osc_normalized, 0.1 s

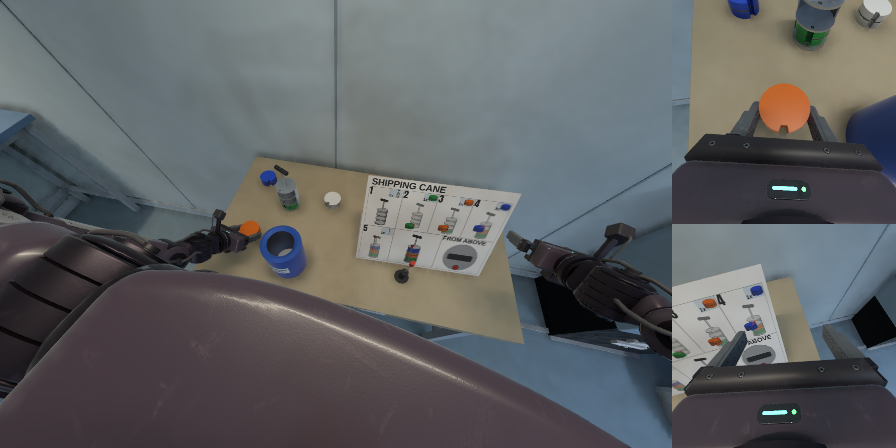R 512 -337 266, 77 0 -64, 0 -100 0, 110. L 358 459 47, 71 -5 -71, -7 -100 0, 66. Base. Camera 115 26 751, 47 19 -86, 37 -93 0

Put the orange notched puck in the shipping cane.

[0.000, 0.000, 0.000, 0.000, 0.000, 0.000, -1.00, 0.119, -0.042, 0.021, 0.001, 0.000, -0.066, -0.02, 0.000, 0.000, 0.000]
